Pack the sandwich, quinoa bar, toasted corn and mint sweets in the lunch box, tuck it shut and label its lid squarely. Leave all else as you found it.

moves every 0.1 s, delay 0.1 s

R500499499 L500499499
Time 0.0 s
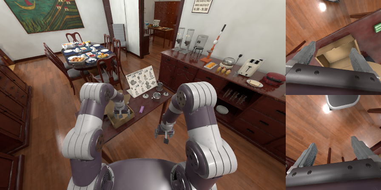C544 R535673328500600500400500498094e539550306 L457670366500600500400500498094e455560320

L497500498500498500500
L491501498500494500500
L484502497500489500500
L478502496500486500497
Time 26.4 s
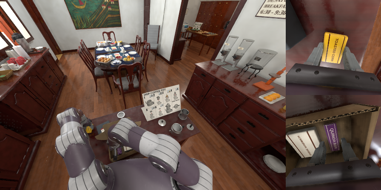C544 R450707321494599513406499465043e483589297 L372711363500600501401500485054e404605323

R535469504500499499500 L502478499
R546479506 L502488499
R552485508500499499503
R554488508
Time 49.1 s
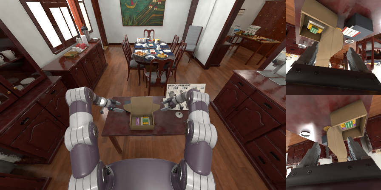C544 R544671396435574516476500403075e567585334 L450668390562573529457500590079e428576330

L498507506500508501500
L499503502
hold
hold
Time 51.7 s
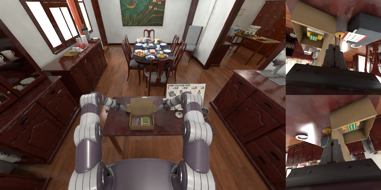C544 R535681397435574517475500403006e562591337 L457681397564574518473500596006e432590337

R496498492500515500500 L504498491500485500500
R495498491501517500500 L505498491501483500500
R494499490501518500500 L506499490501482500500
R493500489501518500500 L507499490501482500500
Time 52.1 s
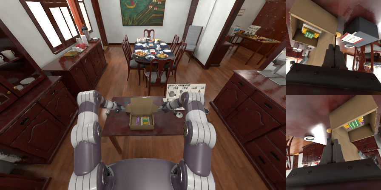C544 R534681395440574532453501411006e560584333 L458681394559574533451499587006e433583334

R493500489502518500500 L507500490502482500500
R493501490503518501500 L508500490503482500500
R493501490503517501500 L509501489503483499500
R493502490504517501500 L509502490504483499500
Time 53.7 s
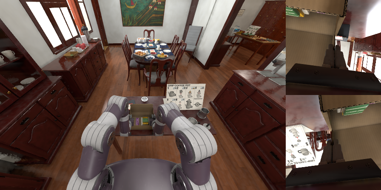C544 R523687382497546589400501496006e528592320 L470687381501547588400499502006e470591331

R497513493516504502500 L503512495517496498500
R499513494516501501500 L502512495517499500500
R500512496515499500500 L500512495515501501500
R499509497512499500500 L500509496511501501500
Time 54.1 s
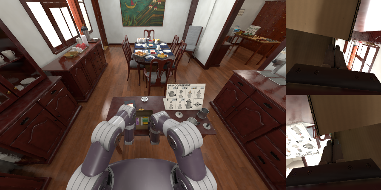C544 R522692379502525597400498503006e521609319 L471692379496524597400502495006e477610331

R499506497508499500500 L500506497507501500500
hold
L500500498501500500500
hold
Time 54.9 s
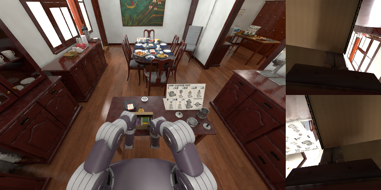C544 R521695378501512599400497501018e522619319 L471695378497512599400502496006e477620330

hold
R500499497
R499497487500496500500
R500494477500492500503
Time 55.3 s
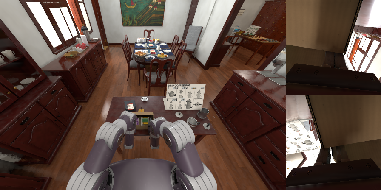C544 R521695377500512599400498500020e521619319 L471695378497512599400502496006e477620330

R504492474498488499500
R507491476496485498504
R509489483495483498500
R511489491494483498503
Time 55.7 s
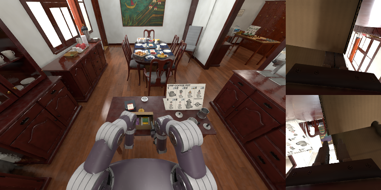C544 R523692367482517597402499482026e529615319 L471695378497512599400502496006e477620330

R513488494493483497500
R512487495492482496505
R510484496492482496500
R507481498492483496505
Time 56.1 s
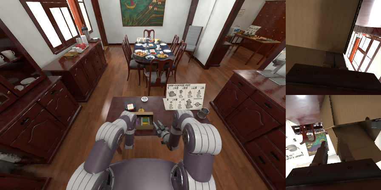C544 R528687365460529587409500458034e550603320 L471695378497512599400502496006e477620330

R504480500492483494500
R501479502493483492507
R500475505493484492500
R499472507493484492507
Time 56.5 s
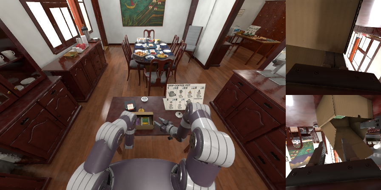C544 R529678365444543571422502438046e560587318 L471695378497512599400502496006e477620330

R498471509493484491500
R499471509493484491507
R499471509493484491500
R498472509493484491506
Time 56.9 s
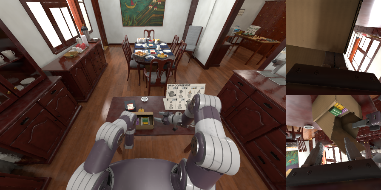C544 R529666369436557552439503421060e560571315 L471695378497512599400502496006e477620330

R496475509493484491500
R492478509493484492506
R486481509494485491500
R479484509495485490505
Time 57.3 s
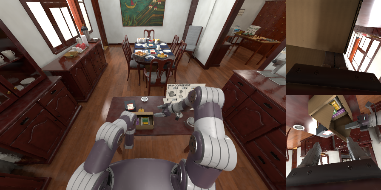C544 R526657373434569530459501409072e557561315 L471695378497512599400502496006e477620330

R468490510497484489500
R460497510498485489505
R455502510498485490500
R453505509498485490503
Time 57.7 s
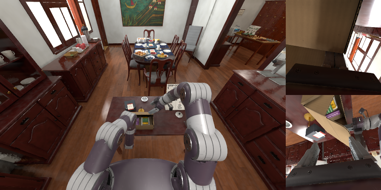C544 R512654377442581512481501402082e547559319 L471695378497512599400502496006e477620330

R455507507499486490500
R462510504499488491500
R476518497500493495500
R490525491
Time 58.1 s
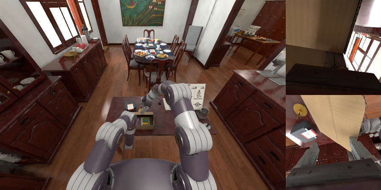C544 R494658380453588499501500400085e534566325 L471695378497512599400502496006e477620330

R498528487
R501529488
R501531493
R500531498501500500485
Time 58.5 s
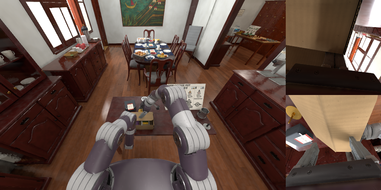C544 R493670376453588499502500400084e531570327 L471695378497511599400502496006e477621330

R500527503505500500500
R501521507510501501476
R501514507514501501500
R501510505515500500493
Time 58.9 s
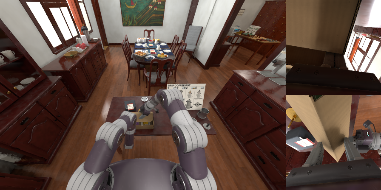C544 R493679378452588505502506400057e531577330 L471695378497512599400502496006e477621330

R501507503512500499500
R502506501507501499500
R501504500503501500500
R501503499501500500500
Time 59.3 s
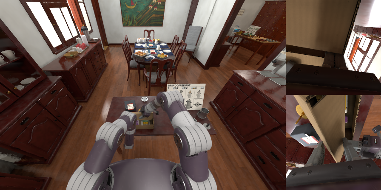C544 R493682380453586521501524403050e531577327 L471695378497512599400502496006e477621330

hold
R501502499500500500503
hold
R501501499499500500497
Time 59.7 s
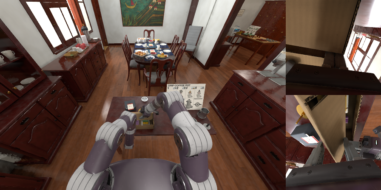C544 R493682380452585521502525403053e531577327 L471695378497512599400502496006e477620330

hold
hold
R500499499
hold
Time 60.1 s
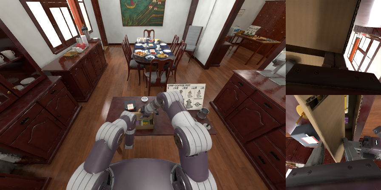C544 R493682380452585521502524403051e531577327 L471695378497512599400502496006e477620330

hold
hold
R500499499500500500503 L501499499500500500514
L501499499500500500508
L500499499
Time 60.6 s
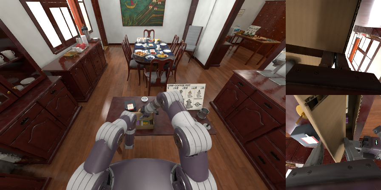C544 R493682380453586520502524403055e531577327 L471695378497512599400502496015e477620330

hold
hold
L501498490500503500500
L501495478500506500500
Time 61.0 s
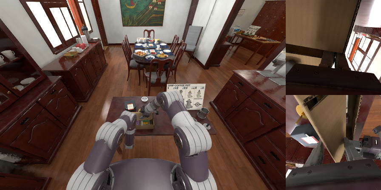C544 R493682380452586520502524403055e531577327 L471695378497512599400502497014e477620330

L498493471499510501500
L494492469498514501500
Re500501499 L488491477495516502500e444488506
R500500499501500500500e500501498 L483489487494517503505e427478506
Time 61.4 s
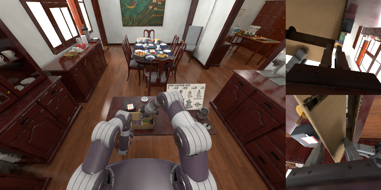C544 R493682380452586520502524403055e530577327 L470692366513516598401501513014e470619331

R499503498504500500500e500504496 L482492494494517504500
R499507496507500500500e499505494 L484497498495516506500
R500512494512499500500 L488500501499512511500
R500515493516499500500 L491502503503508515500
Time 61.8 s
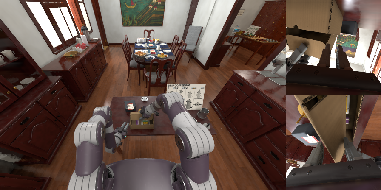C544 R493683380452584527502531405055e531578326 L463690364532526591406495534019e443610332

R500518492518500500500 L493505506505506517500
R500519491517500500504 L494508508505506518506
R501515491511500500500 L495508510505506518500
R502509493502500500504 L495508511505505517503
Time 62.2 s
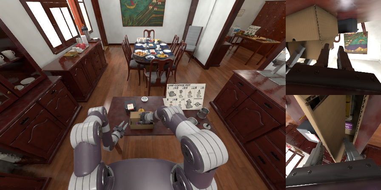C544 R493691377452574546502554416060e531589314 L460693367534528590415469542025e436610331

R501504494493500500500 L496506512505505517500
R501501494485500500516 L497504513505505517503
R501502491483500499500 L497502514505505517500
R501505489484500499503 L497501515505505518503
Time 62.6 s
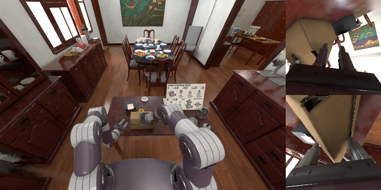C544 R493692375452578539502546411077e531588317 L458695372534529589427448545031e435611331

R501511487486500500500 L497501515505505518500
R502515488487500500500 L498500516506505517503
R501516492490500500500 L499500517506505517500
R501516495493500500500 L499500519505505517503
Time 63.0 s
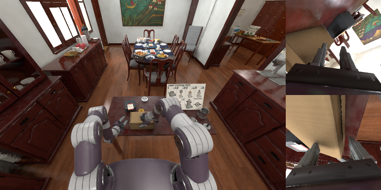C544 R493697371452585521502525403080e530586325 L457696380533530589450425544037e436610332

R500510496 L499499524505505517500
L500499529505504517503
R501493498 L501499531505504517500
R501483498499500500487 L502499531505504516500
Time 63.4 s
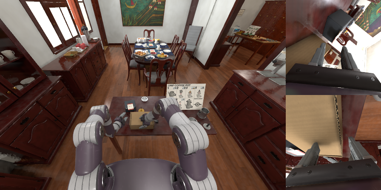C544 R493700370452586517502521402080e529589328 L456696392532532589474412540043e438610333

R505472503498500500500 L501497525504503513500
R510466508497499500465 L500496517502502509500
R518469514494499500500 L501497508501501505500
R524476519491500500476 L501499502500501501504
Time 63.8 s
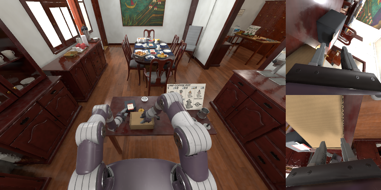C544 R496688372452587514503518402040e531580328 L457696402531532590491407536043e441610335

R527482522490500499500 L501499500500500500500
R527483522491500499492 L500499500500500500497
R523486517492500499500
R516490512494500500500
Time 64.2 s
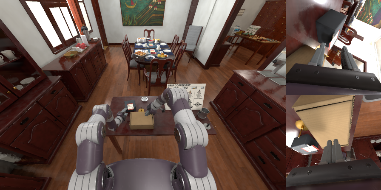C544 R507680381453588502503504400005e538578332 L457696402531533589492407537044e441610335

R509494507
hold
hold
hold
L508501506
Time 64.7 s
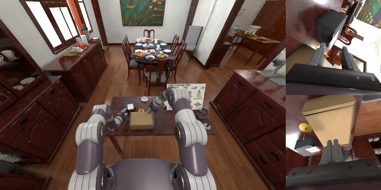C544 R511678384453588499503500400005e541579335 L457696402531532589492407537044e441610335

L515504514500499500500
L516506518
L513506519
L509505517
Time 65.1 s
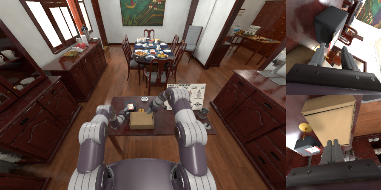C544 R510678384453588499503500400005e541579334 L461698407530533590492407537044e445613336

L506503513500499500460
L503501506500500500460
L501498500500500500476
L500492497
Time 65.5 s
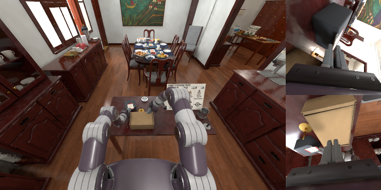C544 R510678384453588499503500400005e541579335 L464700413530532590491407536000e448616337

L503484490
L509477481500503500500
L517474473501506500500
L524474467501508500500
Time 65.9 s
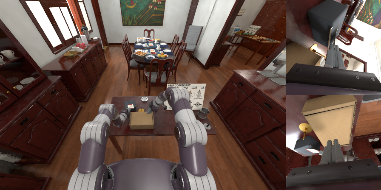C544 R510679384453588499503500400005e541579334 L466694408531533589492407537000e448609336

L530477463500508500500
L534482461500508500500
L536486460500507500500
L536489461500506500500
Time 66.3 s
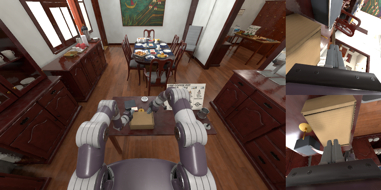C544 R510678384453588499503500400005e541579335 L478685394540533585496407537000e454597333

L534490464501506499500
L526492472501505499500
L517494481
L509497489500502500500
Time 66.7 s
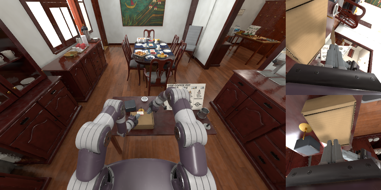C544 R510678384453588499503500400005e541579335 L491681379547533582499407537000e463593329

hold
hold
hold
R491503502 L500508499
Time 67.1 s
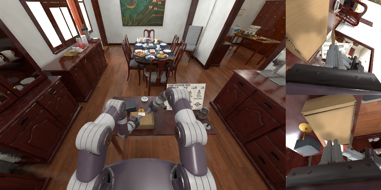C544 R510679384453588499503500400005e541579335 L493680377548533581500407538000e465592328

R482509506 L500517499
R474515511 L499522499500501499500
R470518513500501500500 L498522498
R469523512 L499519497
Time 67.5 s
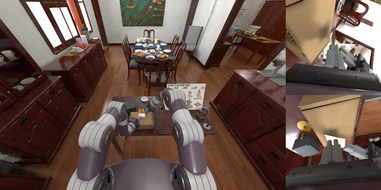C544 R504682387453588498503500400005e537585337 L493686377549532581499407537000e465599330

R473526510501501500500 L500515496
R484525505 L500512496
R494521501 L500509497
R499516499 L500505497
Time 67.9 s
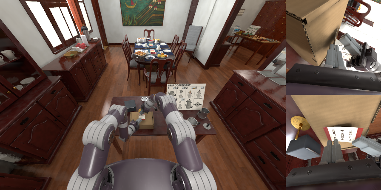C544 R494692391453588498502499400005e531597340 L493693376549532581499407538000e465606330

R500511499 L500501498500500500514
R500506500 L500499499500500500507
R500505499 L500500499500500500500
L500500500
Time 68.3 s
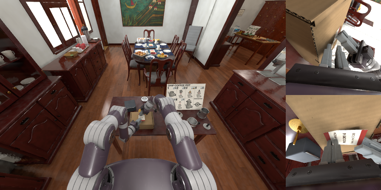C544 R493697392453588499502500400004e530601341 L493695376549532581499407537004e465608331

L500499501500500500505
L500498500
L501496498
L501493490
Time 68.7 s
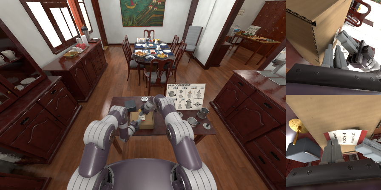C544 R493697392453588499502500400005e531601341 L493695376549532581499407537009e465608331

Re500504499 L498489482500500500507e502491500
L486486480
R500504498 L472484483501500500511
R500499493 L460484487
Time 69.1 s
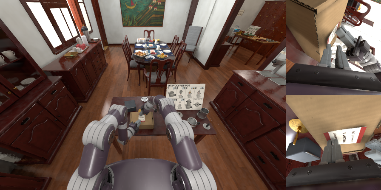C544 R493698392453588500502500400005e530602341 L492692371549533581499407538016e464605331

R500494487 L453482492500500499509
R499495481 L453482494
R500498478 L456484494501500500504
R501504485 L465488495
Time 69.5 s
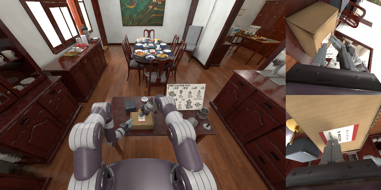C544 R493697387453588500502500400005e530597338 L473685365549532581499407538036e443598328

R501507495 L476492497
R501506499 L488496499
R501503498
R501497494
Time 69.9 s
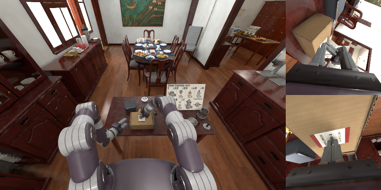C544 R493698384453588500502501400005e530596339 L462681364549532581499407537040e430595326

R501492488
R501493483
R501499481 L500498498
R501507487
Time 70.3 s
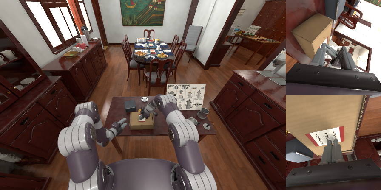C544 R493697379453588500501500400005e530592336 L462681364549532581499407537040e430595325

R501510495
R501507499
R501503499
R502495499
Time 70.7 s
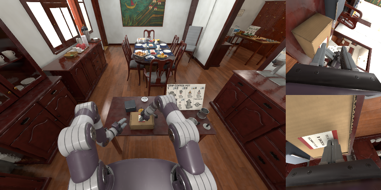C544 R493699377453588500502501400005e530592337 L462681364549532581499407537040e430595326

R505484498
R514470496
R524462493500500500506
R533463490
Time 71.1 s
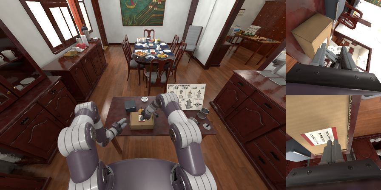C544 R496692375453588500501500400005e532586334 L462681364549532581499407537040e430595325

R539468489499500500512
R543476488
R545483488499499500512
R544487489
